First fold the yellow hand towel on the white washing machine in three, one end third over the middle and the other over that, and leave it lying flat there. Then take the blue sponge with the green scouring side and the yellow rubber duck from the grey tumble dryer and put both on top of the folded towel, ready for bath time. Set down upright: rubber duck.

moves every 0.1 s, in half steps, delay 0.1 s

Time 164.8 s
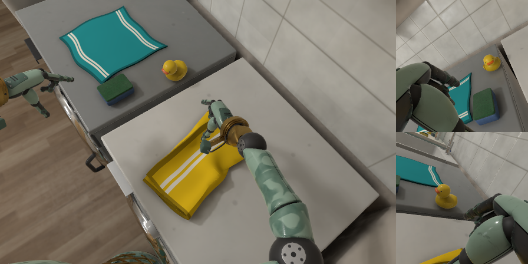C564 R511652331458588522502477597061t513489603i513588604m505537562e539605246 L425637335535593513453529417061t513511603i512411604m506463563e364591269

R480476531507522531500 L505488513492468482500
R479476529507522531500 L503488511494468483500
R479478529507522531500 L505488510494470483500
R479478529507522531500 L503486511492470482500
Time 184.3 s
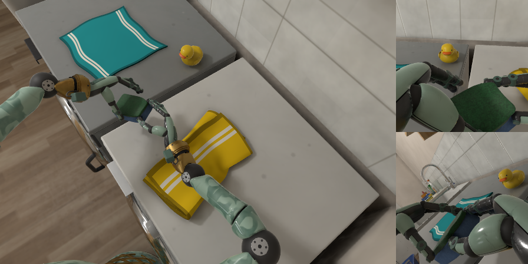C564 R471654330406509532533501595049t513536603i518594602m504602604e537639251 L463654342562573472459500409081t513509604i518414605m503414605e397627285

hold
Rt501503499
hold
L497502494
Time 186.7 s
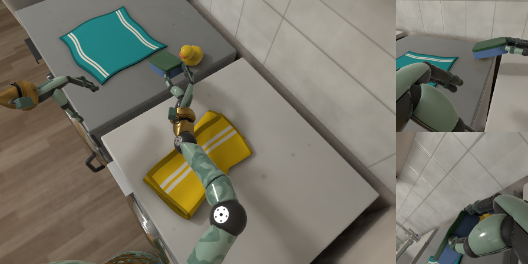C564 R489647364435495576576505565049t514536603i518594602m504602604e518636267 L438645335567573486479500402081t513507604i518414605m503414605e376615271

R528500553502526507500
R525500544503524506500
R521500533503520506500
R517500523502516504500
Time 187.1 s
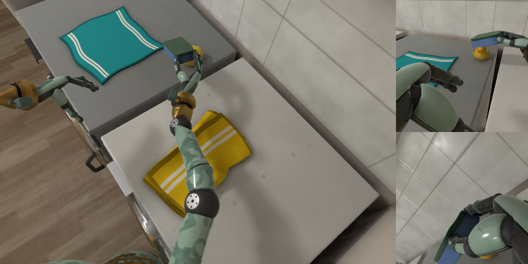C564 R495647376449491586586507551049t514536603i518594602m503602604e506642273 L438646336567573486479500402081t513507604i518414605m503414605e376615271

R508500510500510503500
hold
hold
hold
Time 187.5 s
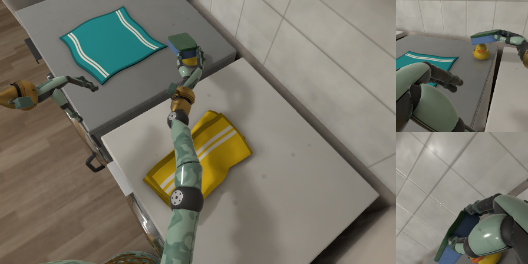C564 R496647378453490588588508548049t514536603i518594602m503602604e501645274 L438645336567573486479500402081t513507604i518414605m503414605e376615271

hold
R502500491
L503500497
L506498497
hold
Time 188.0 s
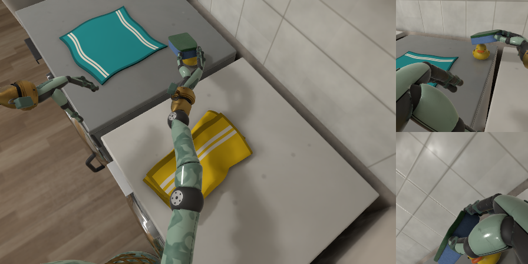C564 R496647378453490588588508547049t514536603i518594602m503602604e501645274 L439645336567573486479500402081t513507604i518414605m503414605e376615271

L503500497
hold
hold
R502514491
R504526493
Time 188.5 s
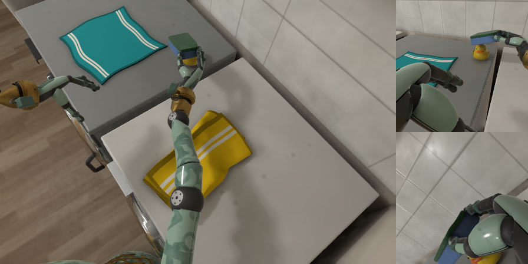C564 R496648378453490588588508547049t514536603i518594602m503602604e501646275 L439645336567573486479500402081t513507604i518414605m503414605e376615271

R501528493501500499500
R500522492
R501518490
R501514490
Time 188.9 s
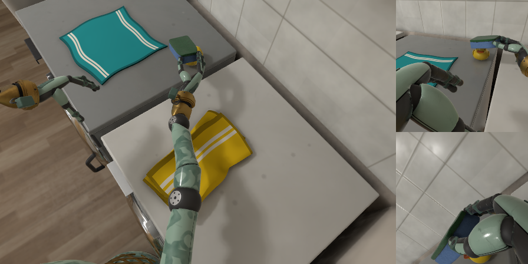C564 R497654379453490588588508548049t514536603i518594602m504602604e500650275 L439645336567573486479500402081t513507604i518414605m503414605e376615271

R499508486
R498504479
R500500476
R500500476
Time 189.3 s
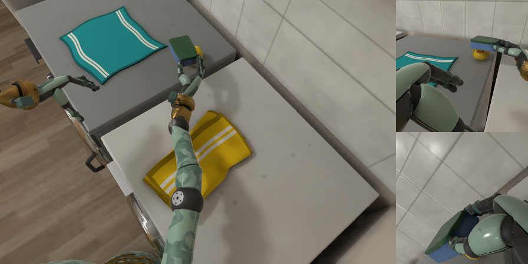C564 R496655377453490588588508547049t514536603i518594602m504602604e504648274 L439645336567573486479500402081t513507604i518414605m503414605e376615271

R499500480
R498502482
R499500486
hold
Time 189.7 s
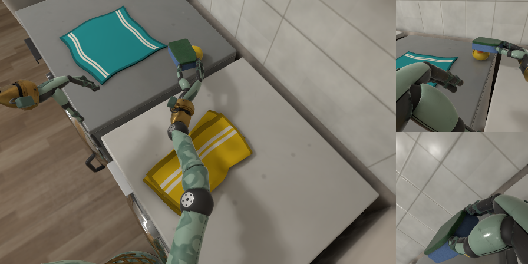C564 R496656374453490588588508547049t514536603i518594602m504602604e507646273 L439645336567573486479500402081t513507604i518414605m503414605e376615271

hold
hold
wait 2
R504500493
hold
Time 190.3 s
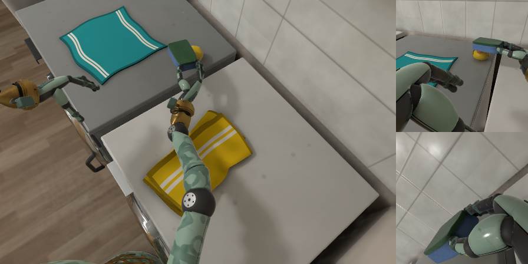C564 R496656374453490588588508548049t514536603i518594602m504602604e507646273 L439645336567573486479500402081t513507604i518414605m503414605e376615271

hold
hold
R500482492
R499466489500498500500
R495456479500494500500
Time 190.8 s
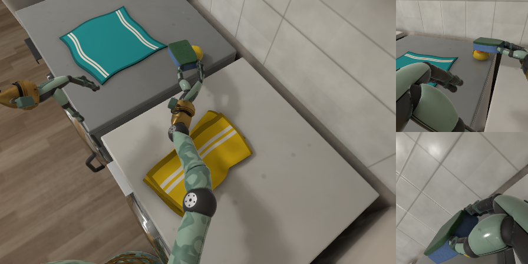C564 R496655373453490588588508547049t514536603i518594602m504602604e508644273 L439645336567573486479500402081t513507604i518414605m503414605e376615271

R489454468500488497500
R481470456500480494500
R475492447498474493500
R471500446498472493500
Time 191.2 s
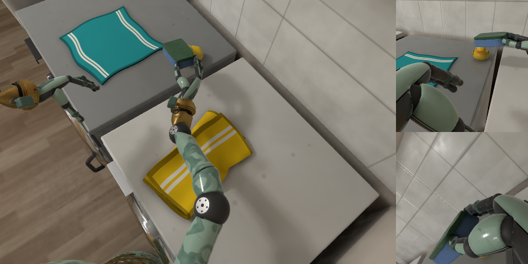C564 R494647367445492583583506555049t514536603i518594602m504602604e515636268 L439645336567573486479500402081t513507604i518414605m503414605e376615271

R469502445498472493500
R469506445498472493500t500503499
R469508445498470493500
R468510443498470493500
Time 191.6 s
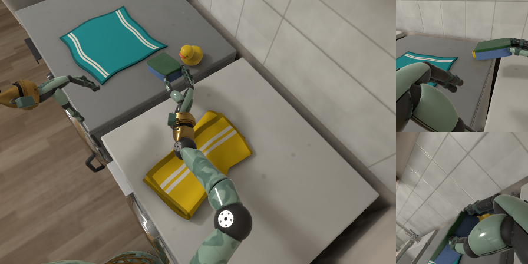C564 R487647355430496571571503571049t514536603i518594602m504602604e524633262 L439645336567573486479500402081t513507604i518414605m503414605e376615271

R468510443497472492500
R468512443497472492500
R468512443498470493500
R469512445498470493500
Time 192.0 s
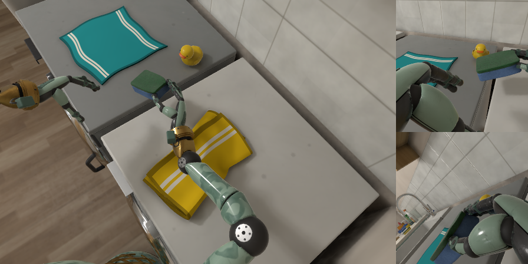C564 R479650343416502555555501584049t513537603i518594602m504602604e531634256 L439645336567573486479500402081t513507604i518414605m503414605e376615271

R471512449498474493500
R474510454497478494500
R479506464498482496500
R488504478500488497500
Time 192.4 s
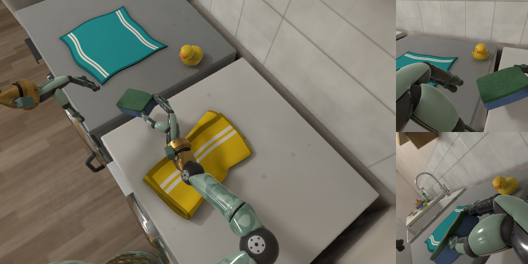C564 R473653332408507538538501593049t513537603i518594602m504602604e536637251 L439645336567573486479500402081t513507604i518414605m503414605e376615271

hold
hold
hold
hold
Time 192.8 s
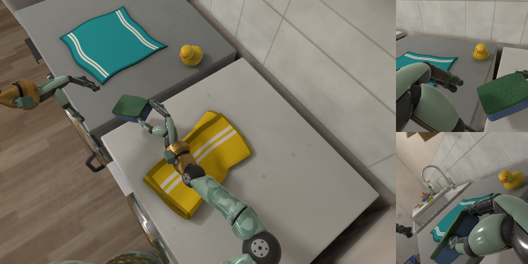C564 R472653329406508533533500594049t513537603i518594602m504602604e537638250 L439645336567573486479500402081t513507604i518414605m503414605e376615271

R497498497
R496498499
hold
hold
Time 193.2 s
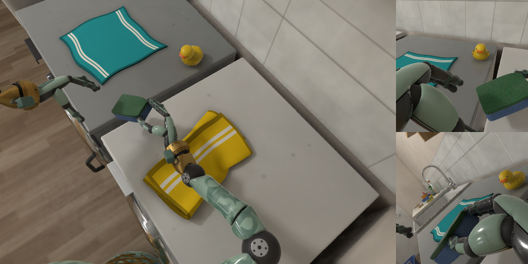C564 R471653329406508533533500594049t513537603i518594602m504602604e536638251 L439645336567573486479500402081t513507604i518414605m503414605e376615271

hold
L527502512506508500500
L556506524510516498500
L568514527510520495500
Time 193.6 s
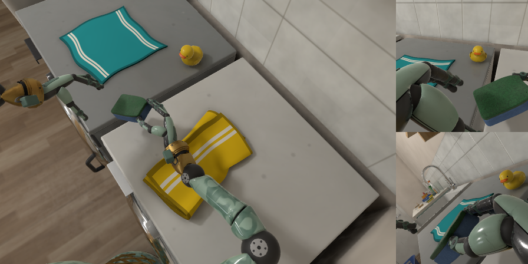C564 R471653329406508533533500594049t513537603i518594602m504602604e536638251 L443646338566573485475503403081t513507604i518414605m503414605e378616273

L565520524510518495500
L553532513508510497500
L540544498504504498500
L527544492
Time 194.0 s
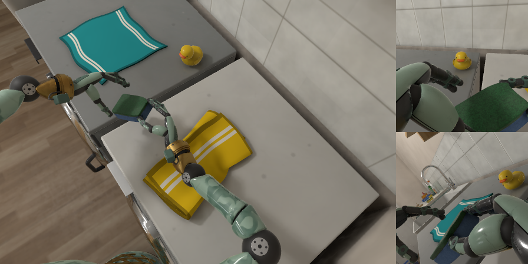C564 R472653330406508533533500594049t513537603i518594602m504602604e536638251 L456652343566573482465509407081t513507604i518414605m503414605e388623281

L517536491501500499500
L508520494
hold
hold
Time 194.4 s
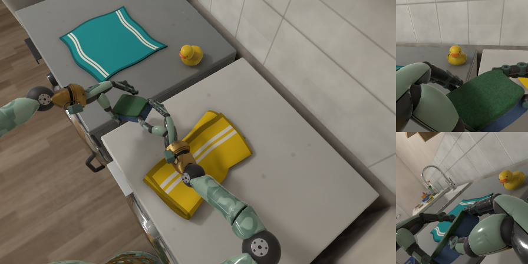C564 R471653329406508533533500594049t513537603i518594602m504602604e536638251 L460658342566573482465509407081t513507604i518414605m503414605e389625283

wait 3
L496498496
L494498497
L496500496
hold
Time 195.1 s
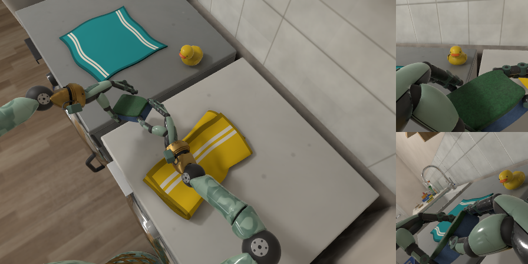C564 R471653329406508533533500594049t513537603i518594602m504602604e536638251 L459658342566573482465509407081t513507604i518414605m503414605e389625283

hold
Lt500494500i500503500m500505500
Lt500486500i500510500m500513500
Li500510499
Lt500488500i500510499m500512500
Lt500494500i500511500m500511500
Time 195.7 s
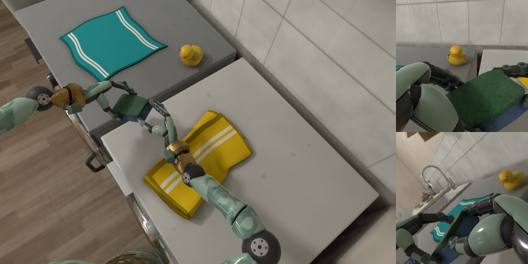C564 R471653329406508533533500594049t513537603i518594602m504602604e536638251 L459658342566573482465509407060t513496604i518424605m503424605e389625283

Lt500493500i500507500m500505500
Li500506500m500505500
Lt500498500i500505500m500505500
Lt500494500i500503500m500502500
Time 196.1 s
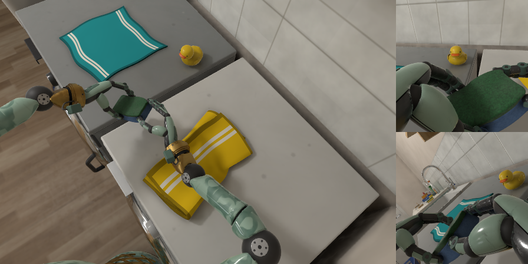C564 R471653329406508533533500594049t513537603i518594602m504602604e536638251 L459658342566573482465509407053t513494604i518430605m503429605e389625283

Lt500493500i500503500m500502499
Li500503500
hold
hold
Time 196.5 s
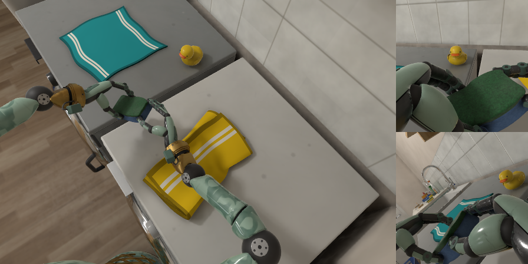C564 R471653329406508533533500594049t513537603i518594602m504602604e536638251 L459658342566573482465509407051t513493604i518431605m503430605e389625283

Rt501497500i501501499m500504498 Lm500503500
Rt502498500
Rt502498500i502501499
Rt501497500m500504498 Lt500494500
hold
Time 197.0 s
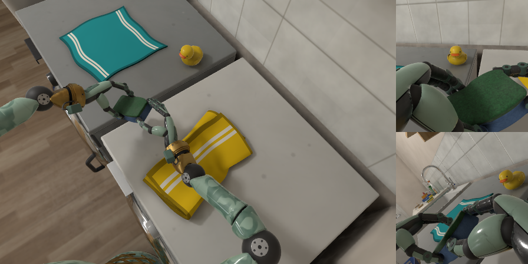C564 R471653329406508533533500594054t515533604i519593602m503606603e536638251 L459658342566573482465509407050t513493604i518431605m503430605e389625283

Rt500498500m500504498
Rt500498500m500504498
Rt500498500
Rm500503498
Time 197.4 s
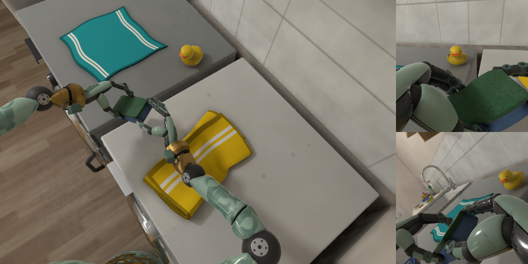C564 R471653330406508533533500594060t515529604i520593603m503610601e536638251 L459658342566573482465509407049t513493604i518431605m503430605e389625283

Rt500498500m500503498 Li500503500
Rt499497500m500503498
Rt499496500m500503498
Rt499496500i500502499m500503498
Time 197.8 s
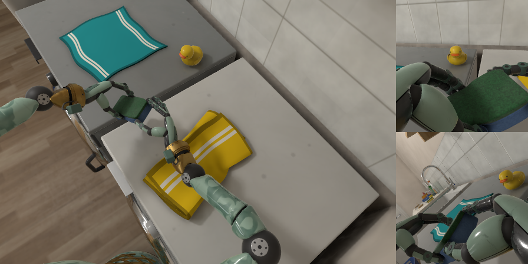C564 R471653330406508533533500594065t514526604i520593603m503613598e536638251 L459658342566573482465509407049t513493604i518432605m503430605e389625283

Rt499495500m500503498
Rt499495500m500503498
Ri500502499m500503498
Ri498502499m500503498
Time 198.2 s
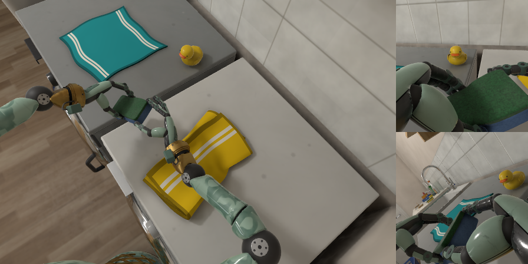C564 R471653330406508533533500594071t513521604i520593603m503617596e536638251 L459658342566573482465509407049t512492604i518432605m503430605e389625283

Ri499502499
Ri500502499m500501499
hold
hold
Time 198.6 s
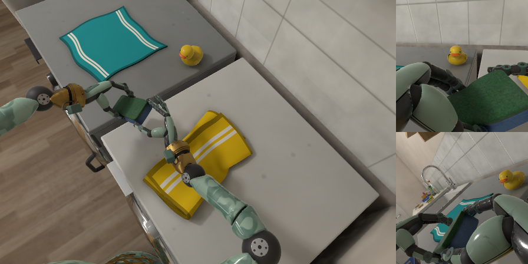C564 R471653330406508533533500594075t513519604i519593603m503620594e536638251 L459658342566573482465509407049t512492604i518432605m503430605e389625283

hold
hold
hold
hold
hold
Ri499502499
Ri500502499
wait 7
R499498501i500503499
R499498504
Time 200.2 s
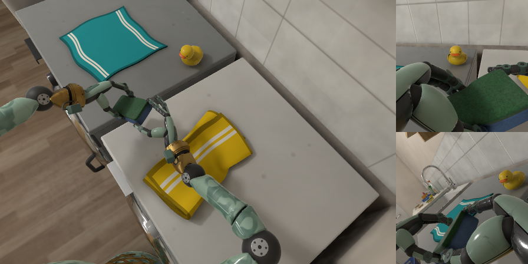C564 R471653329406508533533500594076t513519604i519594602m503620594e536638251 L459658342566573482465509407049t512492604i518432605m503430605e389625283

R496500504500494494500
R492502503497490489500i500502499
R490502502498490487500i500502499
R489502501498488487500i500502499
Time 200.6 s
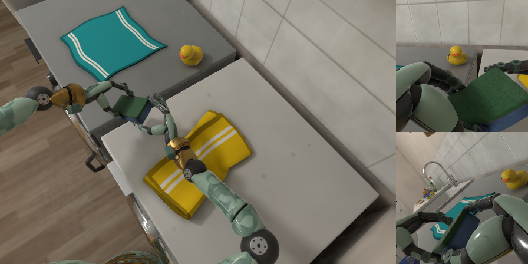C564 R471654331405514528528500596077t513519604i520597601m503620594e536639252 L459658342566573482465509407049t513492604i518432605m503430605e389625283

R490504502498488487500i500502499
R490502502498490487500i500502499
R491502495500494492500i500502499
R491500489i500502499
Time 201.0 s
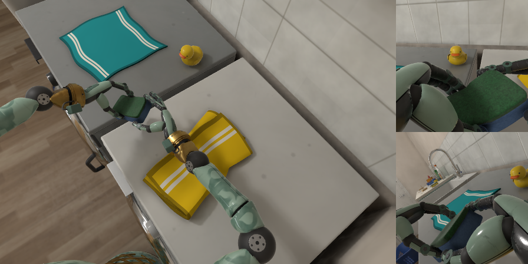C564 R469655332405523520520499598079t513519604i520600599m503620594e535642253 L459658342566573482465509407049t513492604i518432605m503430605e389625283

R494500489500498500500i500502499
R495500493t500501500i500502499
Ri500502499
Ri500502499
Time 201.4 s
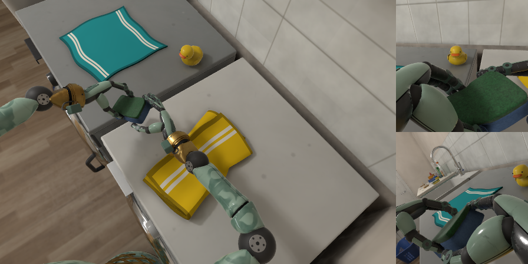C564 R469655331405523519519499598080t513519604i520603597m503620594e536642253 L459658342566573482465509407049t513492604i518432605m503430605e389625283

Rt500499500i500502499
R496498496t500499500i500502499
Rt500498500i499495503m500494504
Rt500510499i499496503
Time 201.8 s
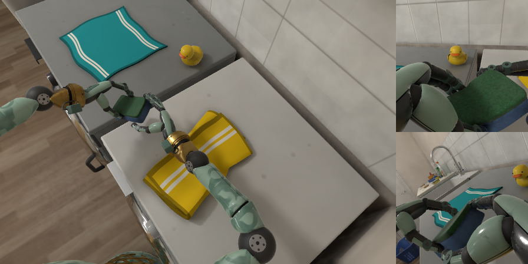C564 R469655331404523519519499598081t513519604i520606596m503620594e536642253 L459658342566573482465509407049t513492604i518432605m503430605e389625283

Rt499510499i498495503m500494504
Ri499495503m500494504
Rt500509498i499496502m500494503
Rt502509498m500494503
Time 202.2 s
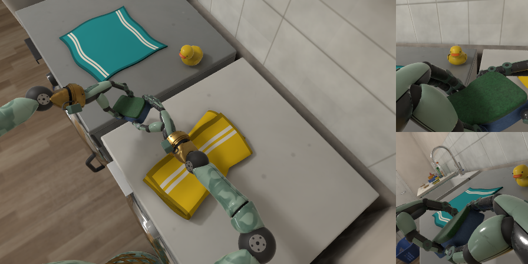C564 R469655331404523519519499598067t512527604i519601599m503612599e536642253 L459658342566573482465509407049t513492604i518432605m503430605e389625283

Rt502509498i500495503m500494503
Rt502509498m500494503
Ri500497502m500495502
Rt501506499m500496501
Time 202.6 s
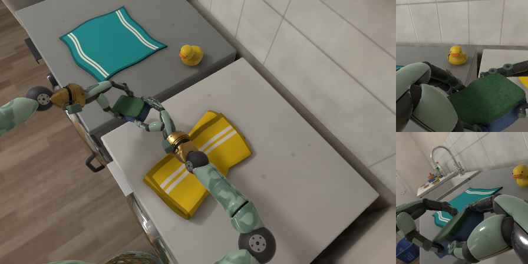C564 R469655331404523519519499598056t513533603i519598601m503605603e536642253 L459658342566573482465509407049t513492604i518432605m503430605e389625283

Ri499496502
Rt500504500m500497501
Rt500503500m500497501
Lt500496500i500501500m500501500
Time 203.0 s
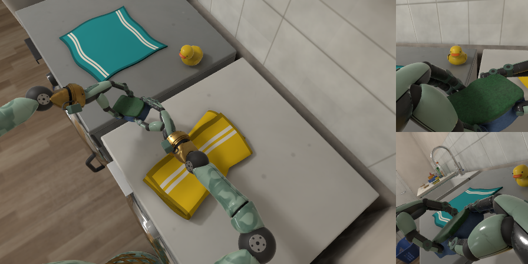C564 R469655331404523519519499598051t514535603i519596601m503602603e536642253 L459658342566573482465509407049t513492604i518432605m503430605e389625283

Lt500503501i500493501m500494500
Rm500498500 Lt500512501i500486501m500487501
Lt501513500i500484500m500485500
Rm500498500 Lt501511499i500488499m500488500
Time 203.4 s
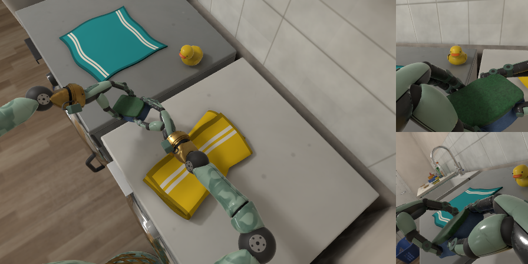C564 R469655331404523519519499598051t513534604i519596601m503600604e536642253 L459658342566573482465509407066t512501605i518422607m503422606e389625283

Rt500503499m500497501 Li500495498m500495499
Lt500502500i500499500
hold
hold
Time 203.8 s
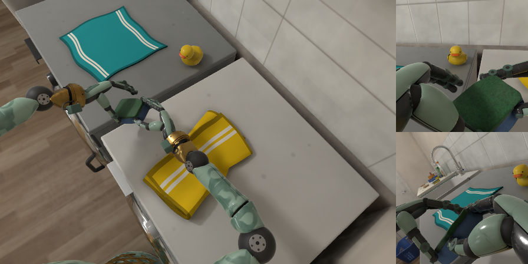C564 R469655331404523519519499598051t513534604i519596601m503599604e536642253 L459658342566573482465509407081t513508604i518414605m503414605e389625283

L496480499
L490460499
L476454491497496500500
L460456485496492502500
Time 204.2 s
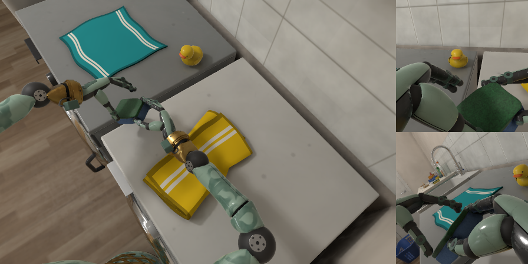C564 R469655331404523519519499598051t513534604i519596601m503599604e536642253 L458652342566573482465509407081t513507604i518414605m503415605e389622281

L442468480494488503500
L432484476492486503500e456486476
L431490475490486502500
L437492477492488503500
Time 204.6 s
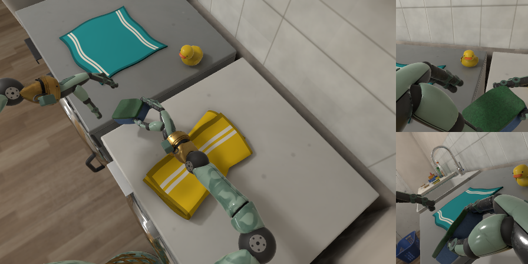C564 R469655331404523519519499598051t513534604i519596601m503599604e536642253 L446646338567573485474503403081t513507604i518414605m503415605e379617274

L461496483494492503500
hold
L500502497
hold
